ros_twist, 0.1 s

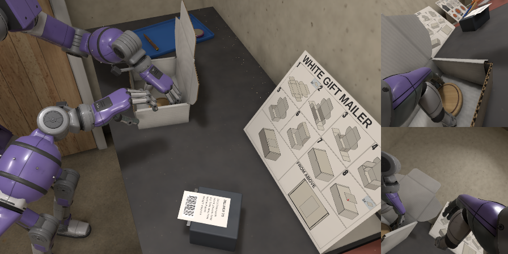R 490 29 991, 57 41 -71, 58 41 70, 52, tips 15 13 124, 21 81 125, 4 80 126, -13 81 121. L 486 216 839, 0 0 -100, -98 21 0, 81, tips 15 -2 125, 21 -98 125, 4 -98 126, -13 -92 122. Base. Camera 718 -569 1615, -11 67 -74, 99 16 0

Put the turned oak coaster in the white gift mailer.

right_twist: {linear: {x: 0.000, y: 0.000, z: 0.000}, angular: {x: 0.00, y: 0.00, z: 0.00}}
right_gripper: {position: 0.053}
right_thumb: {thumb_x: 0.000, thumb_y: 0.000, thumb_z: 0.000}
right_index: {index_x: 0.000, index_y: 0.000, index_z: 0.000}
right_middle: {middle_x: 0.000, middle_y: 0.000, middle_z: 0.000}
right_ring: {ring_x: 0.000, ring_y: 0.000, ring_z: 0.000}
left_twist: {linear: {x: 0.000, y: 0.000, z: 0.000}, angular: {x: 0.00, y: 0.00, z: 0.00}}
left_gripper: {position: 0.068}
left_thumb: {thumb_x: 0.000, thumb_y: 0.061, thumb_z: 0.000}
left_index: {index_x: 0.001, index_y: -0.040, index_z: 0.000}
left_middle: {middle_x: -0.001, middle_y: -0.030, middle_z: 0.000}
left_ring: {ring_x: 0.000, ring_y: -0.012, ring_z: 0.000}
cmd_vel: {linear: {x: 0.000, y: 0.000}, angular: {z: 0.00}}
